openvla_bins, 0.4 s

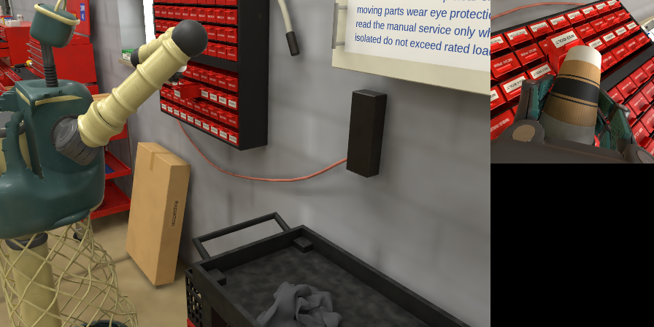R -319 -423 2061, 47 3 88, -40 -89 24, 73. Camera 981, 0 -93 -36

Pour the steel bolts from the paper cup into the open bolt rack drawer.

102 113 162 156 120 148 164
